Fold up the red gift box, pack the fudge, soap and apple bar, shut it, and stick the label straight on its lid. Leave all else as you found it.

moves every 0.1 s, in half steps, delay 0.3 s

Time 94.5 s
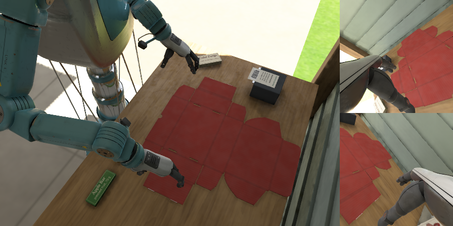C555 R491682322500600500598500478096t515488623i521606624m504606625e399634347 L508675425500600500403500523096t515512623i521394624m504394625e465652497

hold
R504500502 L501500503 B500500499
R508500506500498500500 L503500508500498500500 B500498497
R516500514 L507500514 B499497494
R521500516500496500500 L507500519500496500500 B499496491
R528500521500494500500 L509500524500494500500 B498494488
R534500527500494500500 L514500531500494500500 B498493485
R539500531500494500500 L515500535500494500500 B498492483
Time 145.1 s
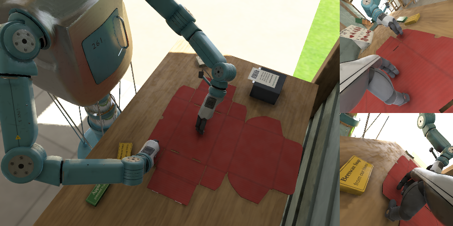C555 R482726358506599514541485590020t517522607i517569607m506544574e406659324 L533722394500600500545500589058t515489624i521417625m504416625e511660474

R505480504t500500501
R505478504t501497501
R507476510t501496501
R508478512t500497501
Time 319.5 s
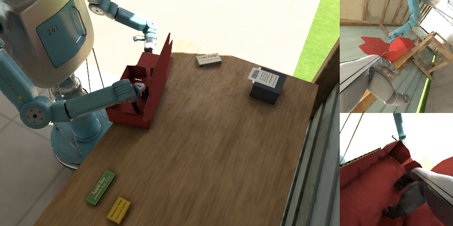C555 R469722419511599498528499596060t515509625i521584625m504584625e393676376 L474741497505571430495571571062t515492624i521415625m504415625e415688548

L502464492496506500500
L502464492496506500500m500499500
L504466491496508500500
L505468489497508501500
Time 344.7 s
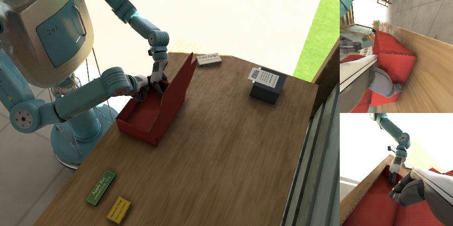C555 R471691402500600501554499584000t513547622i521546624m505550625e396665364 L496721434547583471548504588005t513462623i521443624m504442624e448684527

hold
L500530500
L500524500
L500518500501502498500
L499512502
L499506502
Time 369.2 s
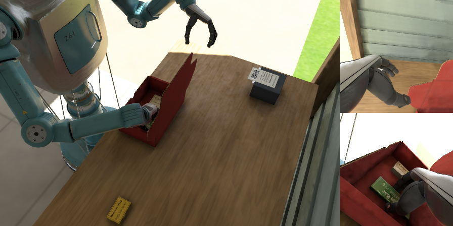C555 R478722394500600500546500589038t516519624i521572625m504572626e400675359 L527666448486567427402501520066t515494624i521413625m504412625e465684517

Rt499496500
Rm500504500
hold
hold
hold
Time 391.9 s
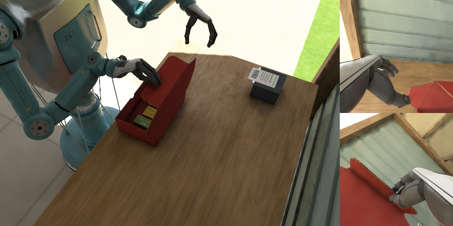C555 R488664396580544459539410480000t515541623i522554625m501554627e389686372 L527666448486567427402501520066t515494624i521413625m504412625e465684517

hold
R503514495
R503514495503502503500
Rt504530484i498483492m505486493
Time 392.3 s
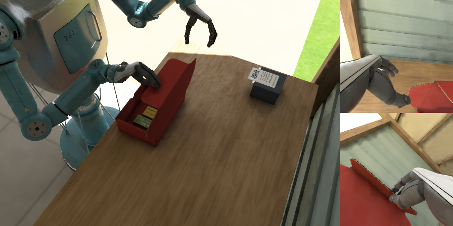C555 R488666396583536457532407484000t515540623i522553625m500555626e387687371 L527666448486567427402501520066t515494624i521413625m504412625e465684517

hold
hold
R504518495500502500500
R505526498496502494500
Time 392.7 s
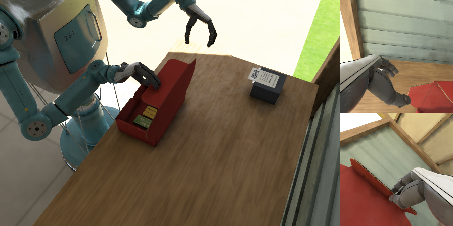C555 R488666395583535457532406484000t515541623i522554625m504555627e387687371 L527666448486567427402501520066t515494624i521413625m504412625e465684517

R505528498495500491500
R506530496494500493500
R506530496494500493500
R506530496496500494500
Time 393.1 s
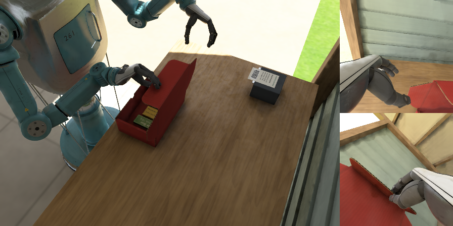C555 R488668395584530456526405486000t516541623i522554625m507555627e387687371 L526666448486567427402501520066t515494624i521413625m504412625e465684517

hold
R503520497
hold
Rt504530484m498483493
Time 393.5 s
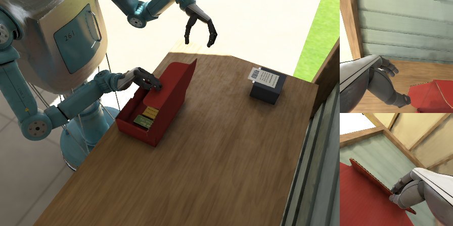C555 R489670395587520454517402490000t516541623i522554625m507556627e387687371 L526666448486567427402501520066t515494624i521413625m504412625e465684517

R503516499t503523489i498487494m498486494
R501504498508500517500t501508497i499495498m499496498
R499490497512500527500t500499500i500501500m501500500
R499480497514500531500t500499500m501501500e502500501
R502474496515500529500t500498500i500501500m501502500e513498501
R504472495514500526500t500498500i500502500m501503500
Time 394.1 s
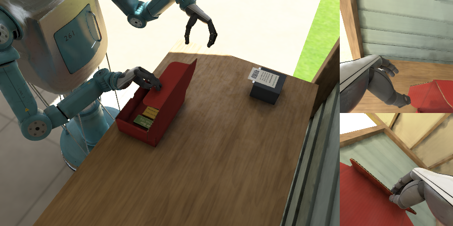C555 R489669395586526455523403488001t516540623i522555625m506557627e387687371 L527666448486567427402501520066t515494624i521413625m504412625e465684517

R507472494514500526500t500494500i500505499m501507499
R510472493513500528500t500488501i500512500m500512499
R510472493514500526500t499483501i500518499m498514498
R506482496509500515500i498518499
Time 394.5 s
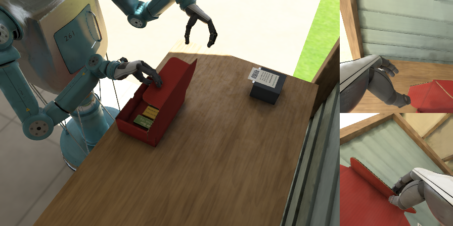C555 R489664395578547459542412478006t516538623i522558626m508560627e389687372 L527666448486567427402501520066t515494624i521413625m504412625e465684517

R503494499502500505500i499507500m497505499
Rt500496500i499500501
hold
Ri500498500
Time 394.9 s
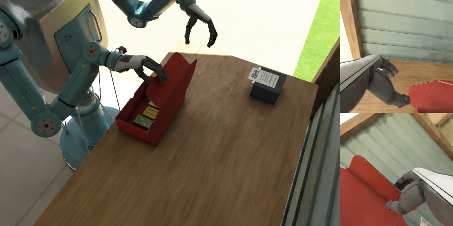C555 R490660394570561463555421472038t515522624i521577625m506574625e396686374 L527666448486567427402501520066t515494624i521413625m504412625e465684517

R503500499 L503500499 B498500500
R508500497 L508500497 B496500500
R512500497 L511500494 B494499500
R518500495 L516500494 B491499500
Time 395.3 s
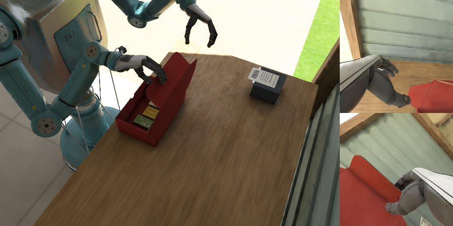C555 R490660394570561463555421472040t515520624i521575625m504574625e396686374 L527666448486567427402501520066t515494624i521413625m504412625e465684517

R521500492 L521500492 B489499500
R521500492 L523500493 B488498500
R524502491 L526502492 B487498500
R527500488e519490493 L527500488 B486498500
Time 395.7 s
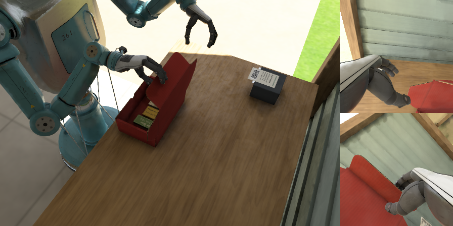C555 R490660394570561463555421472040t515520624i521575625m504574625e395685375 L527666447486567427402501520066t515494624i521413625m504412625e465683517

R528498491e520488494 L528500491 B485499500
R527500490e517492497 L528500491500500500500 B486499500
R526500492e514494498 L526500492 B487498500
R524502491 L524500491 B488498500
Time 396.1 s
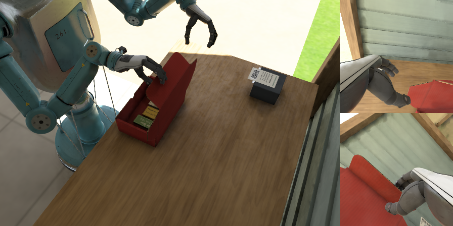C555 R490660394570561463555421472040t515520624i521575625m504574625e393684376 L527666447485567427402501520066t515494624i521413625m504412625e462681517

R519500491 L519500491 B490499500
R515498496 L516500494 B492499500
R512500497 L512502497 B494499500
R509502495 L508500497 B496500500
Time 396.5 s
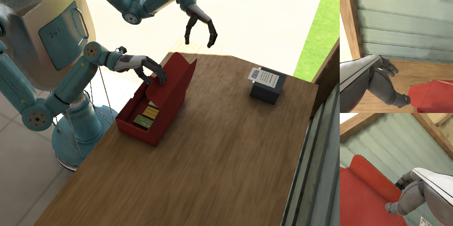C555 R490660394570561463555421472040t515520624i521575625m504574625e390682378 L527666447485567427402500520066t515494624i521413625m504412625e460678517

hold
hold
R500500500
hold
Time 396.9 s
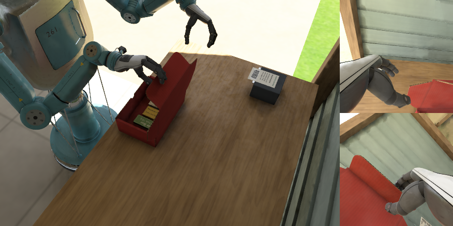C555 R490660394570561463555421472040t515520624i521575625m504574625e389681379 L526666447485567427402501520066t515494624i521413625m504412625e459677517

hold
hold
R493488472504500506500
R486476445506502511500
R480478434506500511500
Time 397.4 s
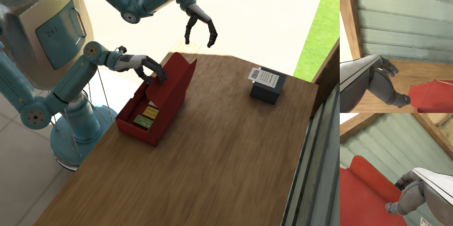C555 R490660394570561463555421472040t515520624i521575625m504574625e389681379 L527666448485567427402501520066t515494624i521413625m504412625e459677517

R474488433504500511500e475482449
R467494434503500508500e465482447
R464498435504500506500e458484452
R468500441506500507500e459486459
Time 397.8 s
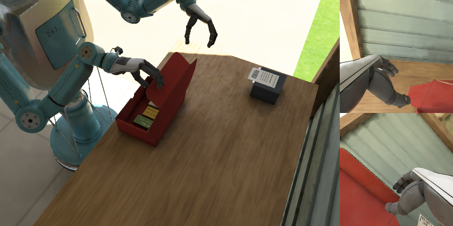C555 R487657385566567465559426469040t515519624i521575625m504574625e388679373 L527666448485567427402501520066t515494624i521413625m504412625e459677517

R475500449508502506500e467484467
R480500453513502506500e473486472
R482502452520502505500e476488476
R484506453524504505500e480488477
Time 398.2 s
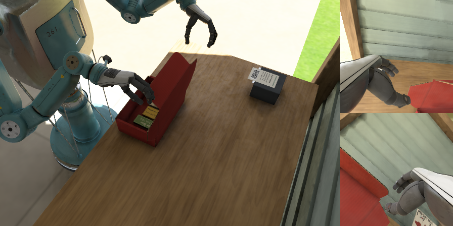C555 R480656371562572468564430467040t515519624i521575625m504574625e379675362 L527666448485567427402501520066t515494624i521413625m504412625e459677517

R485506456528504506500
R486506458532504508500
R490508460536504508500
R494508466537504506500
